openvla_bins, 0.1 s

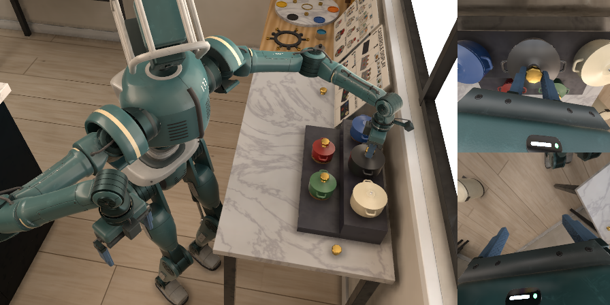R -230 207 930, -1 66 75, 63 -58 52, 110. L 486 -7 1380, -1 66 75, -39 69 -61, 31. Base. Camera 1216, 1 -66 -75

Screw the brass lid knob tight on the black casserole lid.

128 128 128 128 128 128 255 128 127 127 128 128 128 1 128 128 128
